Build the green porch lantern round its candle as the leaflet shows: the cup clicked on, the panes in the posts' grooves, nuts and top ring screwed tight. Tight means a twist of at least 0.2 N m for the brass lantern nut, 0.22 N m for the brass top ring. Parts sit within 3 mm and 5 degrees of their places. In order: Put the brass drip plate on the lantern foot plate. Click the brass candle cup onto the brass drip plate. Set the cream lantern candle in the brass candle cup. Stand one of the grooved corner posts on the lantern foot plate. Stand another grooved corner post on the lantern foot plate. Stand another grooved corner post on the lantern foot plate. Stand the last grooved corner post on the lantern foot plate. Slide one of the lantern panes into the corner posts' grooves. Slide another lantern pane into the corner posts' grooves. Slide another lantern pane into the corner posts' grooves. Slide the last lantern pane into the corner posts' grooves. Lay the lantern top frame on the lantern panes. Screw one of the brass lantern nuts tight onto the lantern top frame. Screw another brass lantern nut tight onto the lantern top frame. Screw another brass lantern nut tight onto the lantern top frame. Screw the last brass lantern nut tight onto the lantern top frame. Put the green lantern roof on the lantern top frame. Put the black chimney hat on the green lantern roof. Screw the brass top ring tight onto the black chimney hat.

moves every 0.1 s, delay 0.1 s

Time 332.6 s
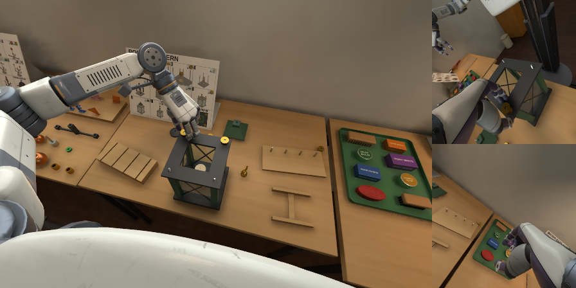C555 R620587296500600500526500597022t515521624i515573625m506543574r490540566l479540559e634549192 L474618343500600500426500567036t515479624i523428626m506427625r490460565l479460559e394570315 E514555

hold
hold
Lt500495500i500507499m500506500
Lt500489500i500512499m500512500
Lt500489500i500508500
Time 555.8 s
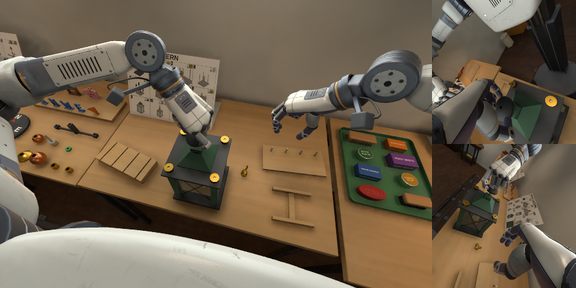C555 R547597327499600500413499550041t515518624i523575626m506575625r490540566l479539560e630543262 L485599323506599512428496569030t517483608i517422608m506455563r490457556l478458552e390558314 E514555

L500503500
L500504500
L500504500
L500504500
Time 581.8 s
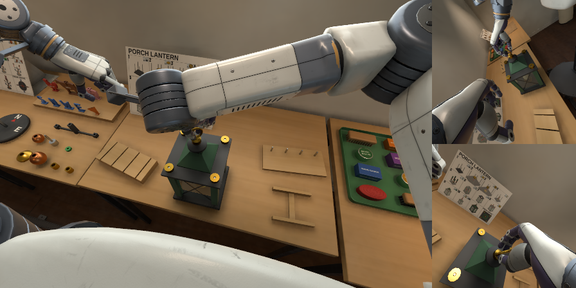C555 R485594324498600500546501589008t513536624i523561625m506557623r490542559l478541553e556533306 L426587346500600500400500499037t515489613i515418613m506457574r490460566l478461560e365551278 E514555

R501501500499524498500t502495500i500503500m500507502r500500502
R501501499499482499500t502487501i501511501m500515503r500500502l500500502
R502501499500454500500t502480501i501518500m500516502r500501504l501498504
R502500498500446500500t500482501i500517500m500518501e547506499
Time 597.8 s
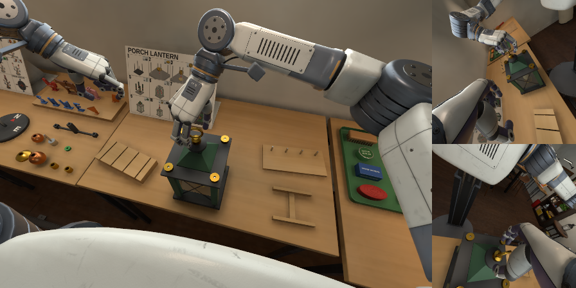C555 R487594322498600500443499418053t515512624i524581625m506581625r490540566l478539560e571552306 L426587346500600500400500499037t515489613i515418613m506457574r490460566l478461560e365551278 E514555

R500501499500532499500t500512500i500488500m500488500e530492494
R502501499500552499500t500510500i500488500m500488500
R501499499500555500500t500509500i500495500m500495500e545482487
R499499499500552500500t501497500i500494500m500495500
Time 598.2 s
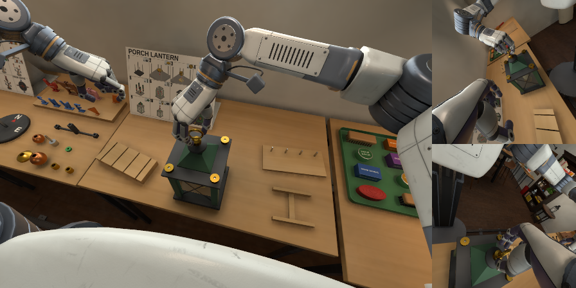C555 R486595322500600500415500448026t514525624i524566626m506567625r490540566l478539560e577549305 L426588346500600500400500499037t515489613i515418613m506457574r490460566l478461560e365551278 E514555

R497499499500550500500t502505498i499497499m500497498r500500499e526456485
R496499499500545501500t503517494i499492497m500491496r500500497l501501498
R498499500501538501500t504530489i498488495m499487494e501448487
R499499500500534501500t503522492i499492497m499491496r500500497l501500497
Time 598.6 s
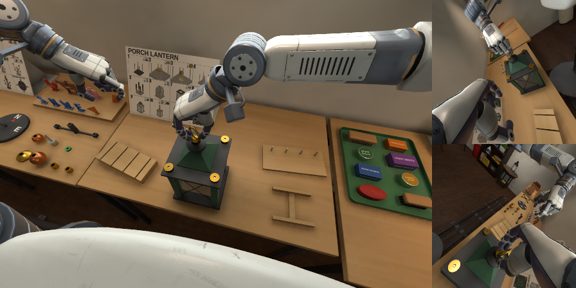C555 R486594322500600499401500513012t515533622i523559624m506561623r490540564l479539558e588533299 L426587346500600500400500499037t515489613i515418613m506457574r490460566l478461560e366551279 E514555

R499500500500533500500t501507499i500497500m500496500r500500497l501500498
R498500500500533500500t501502500i500496500m500499501r500500497l500500498e485469493
R498500500500532500500t501502501m500498501r500500497l500500498e492495501
R498500501500534500500t501499501i500501500m500501501r500500497l500500498e496518510
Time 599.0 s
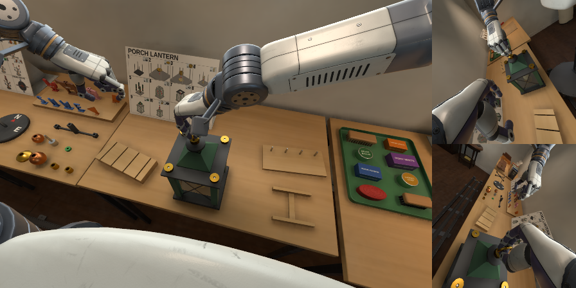C555 R486594322500600500417500556000t515545619i523554623m506554622r490540561l479540556e583516295 L426587346500600500400500499037t515489613i515418613m506457574r490460566l478461560e366551279 E514555

R499500502500541500500t501498502i500502501m500503501l500501498e487526515
R498500502500550500500t501497502i500503501m500504501r500501497l500501498
R498500503500555500500t501496502i500503501m500504502l500501498
R497499503500556499500t501496502i500503501m500504502e453510513
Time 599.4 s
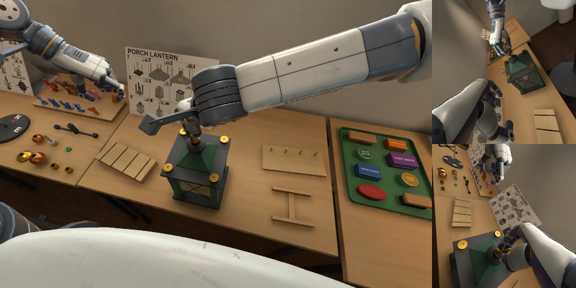C555 R485594322499600499465500594001t514541622i523557624m506556623r490541558l479541553e576522300 L426587346500600500400500499037t515489613i515418613m506457574r490460566l478461560e365551278 E514555

R499500503500556499500t501496502i501503501r499501500e455532516
R501501503499556499500t501496501m500503501r499501502l500500501e456535514
R502501502499556499500t502496501m500503501r500500503l500499503
R501500501499549498500i500502500r500500502l500500502
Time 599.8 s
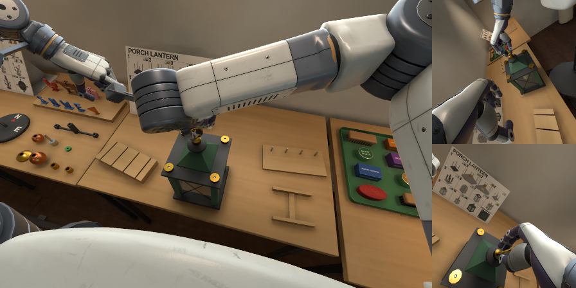C555 R485594323498600500542501591008t513536623i524560625m506558624r490542558l478541553e559531305 L426587346500600500400500499037t515489613i515418613m506457574r490460566l478461560e365551278 E514555

R500500499500512498500t502493501i500506501m500508502r500500502l500500502
R500501498500472499500t501485501i500514501m500515502r500499505l500500503e521493499
R502500498500450500500t501480500i500519500m500520500l500500503
R502499498500445501500t500484500r500499505l501498503e551511499
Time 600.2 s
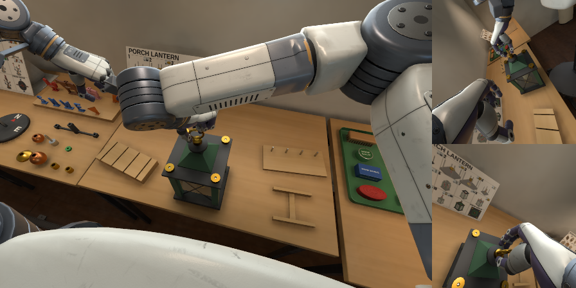C555 R485594323500600500534500594036t515522625i524573626m506573626r490540564l478540557e558532306 L426587346500600500400500499037t515489613i515418613m506457574r490460566l478461560e366551279 E514555

R501500498500444501500m500509500r500500502l501499503
R500501498500444500500t500496500
R500500498501443500500
R501499497501444501500e546509487
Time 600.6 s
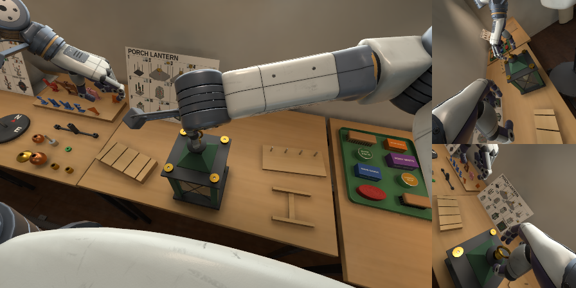C555 R485595322500600499457501590053t515513624i524581625m506581626r490540566l479539560e579539303 L426587346500600500400500499037t515489613i515418613m506457574r490460566l478461560e365551278 E514555

R502499498500449501500
R502499500500454501500
R501499500500457501500
R500500500500457501500
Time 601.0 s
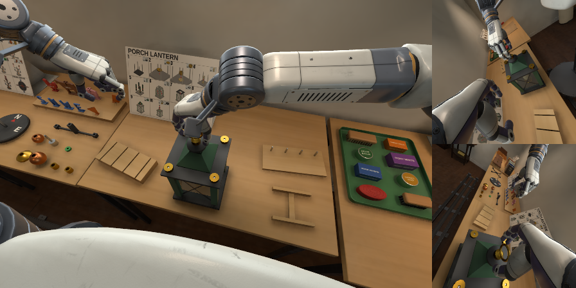C555 R485594322501600500413501550054t515512624i524581625m506582626r490540566l479539560e588540300 L426587346500600500400500499037t515489613i515418613m506457574r490460566l478461560e365551279 E514555

R501500500500457501500e499520502
R501500500500456501500
R502500501500454501500
R501500501500451500500e473519510
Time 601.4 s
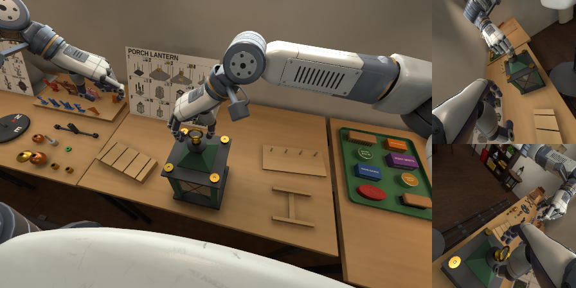C555 R486594322500600500402500482054t515512624i524581625m506582626r490540566l479539560e586551302 L426587346500600500400500499037t515489613i515418613m506457574r490460566l478461560e365551279 E514555

R501500501500447500500
R501500501500445500500
R501500501500444500500e450491511
R501500501501456500500e460478508
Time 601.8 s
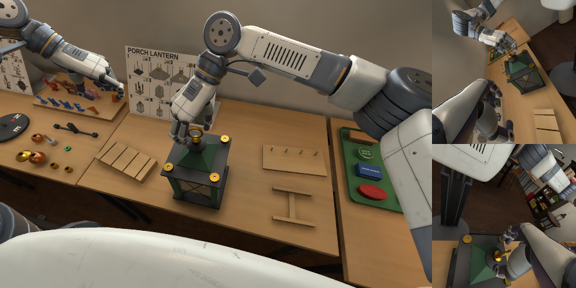C555 R487594322499600499442499419054t515512624i524581625m506582626r490540566l479539560e569554306 L426587346500600500400500499037t515489613i515418613m506457574r490460566l478461560e365551279 E514555

R500499501501477499500
R501501500
hold
R501500501500500500500
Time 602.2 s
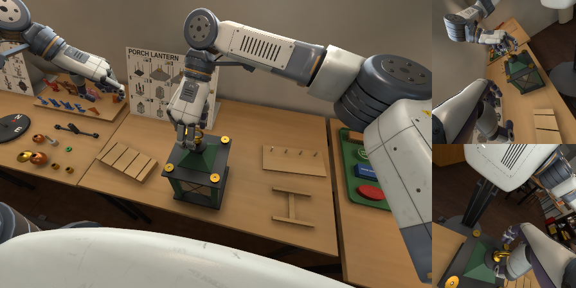C555 R487595322499600500460499409054t515512624i524581625m506582626r490540566l479539560e563551307 L426588346500600500400500499037t515489613i515418613m506457574r490460566l478461560e365551279 E514555

hold
hold
R499500499500522499500t500507500i500494500m500494500e520499497
R499501498500544499500t500513500i500488500m500488500e542495493
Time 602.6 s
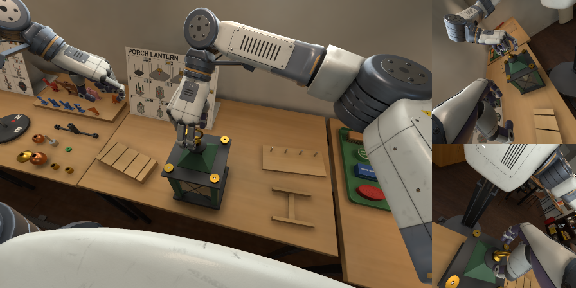C555 R487594322500600500450500413052t515513624i524580625m506580626r490540566l479539560e566550307 L426587346500600500400500499037t515489613i515418613m506457574r490460566l478461560e366551278 E514555

R501500498500555500500i500488500m500487500
R501499498500555501500t500511500i500489500m500487500e547485487
R499499499500553501500t500501499i500499500m500498499
R497499499500551501500t502511497i499497499m500495497r500500499l500500498e528459485
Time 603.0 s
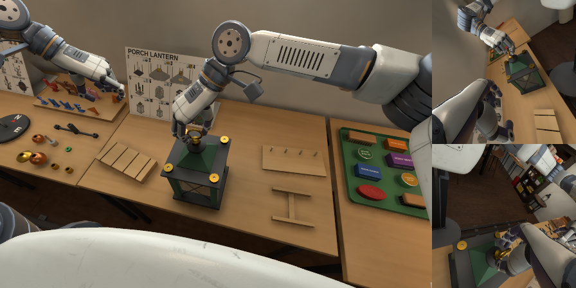C555 R486595322500600500407500463027t514525625i524567625m506568626r490540566l479539560e580547304 L426587346500600500400500499037t515489613i515418613m506457574r490460566l478461560e365551278 E514555

R497499499500545501500t503522492i499492497m500490494r500500497
R498499500500539501500t504530489i498487496m499487494l501500497e502448487
R498499500500535501500t503519493i499493498m500492497r500500497
R498500500500533501500t501507499i500496500m500496501r500500497l501501498
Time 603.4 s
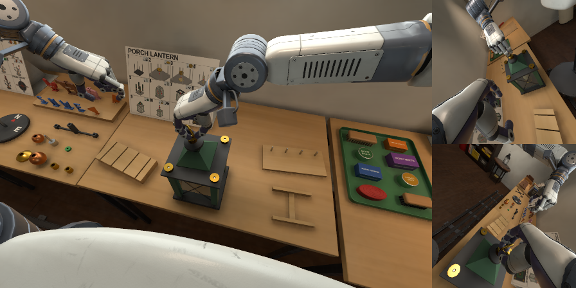C555 R486594322500600500403500524000t516544618i522559622m506558620r490540563l479539557e587529298 L426587346500600500400500499037t515489613i515418613m506457574r490460566l478461560e365551279 E514555

R498500500500532500500t501501501i500495499m500498501l500500498e486471494
R498500500499533500500t501503500m500497500r500500497l500500498e491496502
R498500501500535500500i500496500m500497500l500500498e495518510
R499500502500542500500t501502500i500498500r500501497l500501498e487525514
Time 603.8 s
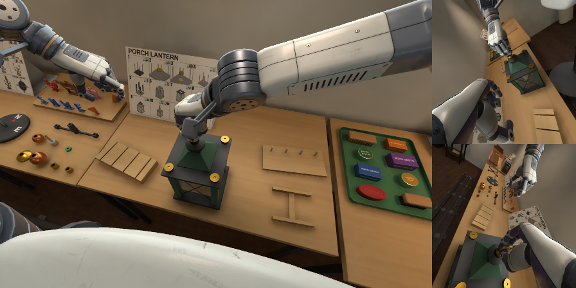C555 R485594322500600500428500569000t515546619i522556623m506555622r490540560l479540554e582520297 L426587346500600500400500499037t515489613i515418613m506457574r490460566l478461560e365551279 E514555

R499499503500550500500t501500501i500499501m500501501l500501498
R498499503500555500500t501497502i500502501m500503501r500501498l500501498
R497499503500557499500t500495503i500503501m500504502r500501498l500501498e452511514
R498500502499557499500t501494503i501503501m500504502r499501499l500501499e451522514
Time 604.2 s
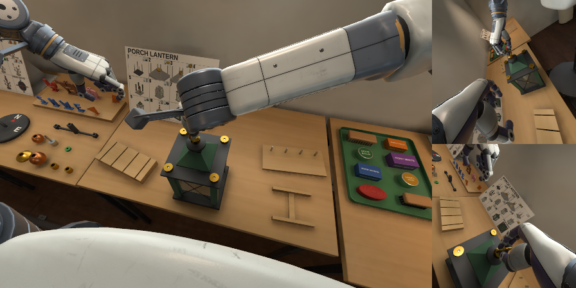C555 R485594323499600500494500600000t514542621i523557624m506557623r490541557l478541552e568524303 L426587346500600500400500499037t515489613i515418613m506457574r490460566l478461560e365551279 E514555

R500501502499554499500t501494502i501503501m500504502r499501501l500500501
R502500502500541499500t502495501i501503501r500500503l501499502
R501500500500528499500t502496501m500503501r500500503l501499503
R501500499499521499500t502497501r500499503l501499503
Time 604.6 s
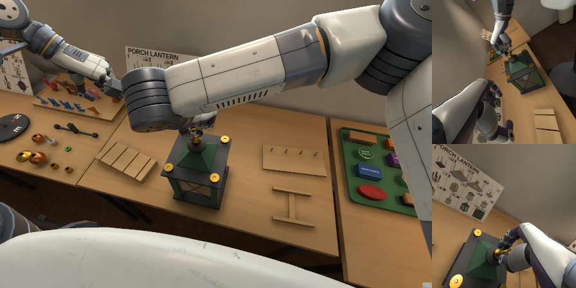C555 R485594323499600501547500588008t514536623i524560625m506559624r490542559l478541553e556528305 L426587346500600500400500499037t515489613i515418613m506457574r490460566l478461560e366551278 E514555

R501500500499519499500i500501500r500499503l500499503
R502500501499518499500t501498500r500499503
R501501500500513500500t501500500i500498500m500498500l500500502
R501501500500489500500t501496501i500503501m500504501r500500502
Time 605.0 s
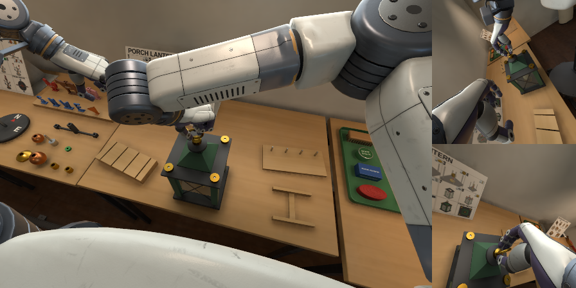C555 R485594324499600500570500571012t514533624i524561625m506560625r490540562l478540556e549531305 L426587346500600500400500499037t515489613i515418613m506457574r490460566l478461560e366551279 E514555

R500501498500463500500t501487501i500513501m500514501r500500502l500500502e528500501
R501500498500448500500t500481500i500519500m500520500r500500502e544509502
R501500497500445500500t500483500i500516500m500517500r500500502e550520501
R500500498500444500500r500500502l500500501
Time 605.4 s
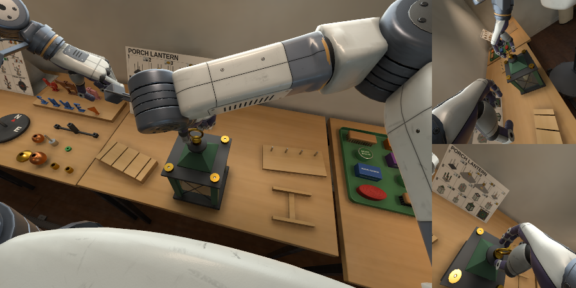C555 R485594323500600499524501597041t515519625i524575626m506575625r490540565l478540558e558532306 L426587346500600500400500499037t515489613i515418613m506457574r490460566l478461560e365551279 E514555

R500500498500445501500i500504500
R500499498501445501500
R501499498501445501500l501499501
R501499499500449501500e536508489
